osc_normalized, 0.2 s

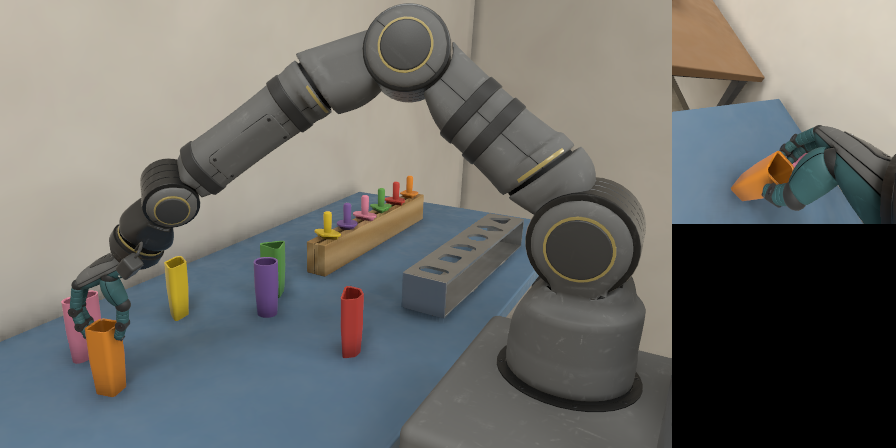R 590 197 88, 0 0 -100, 96 27 0, 29, tips 13 18 104, 20 60 105, 5 60 105. Base. Camera -25 620 452, 50 -81 -30, -85 -53 1

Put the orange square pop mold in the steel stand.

[-0.008, -0.025, 0.083, -0.001, 0.000, -0.007, 0.65, -0.003, -0.043, 0.020, 0.000, 0.016, 0.008, 0.004, 0.015, 0.010, 0.000, 0.000, 0.000]
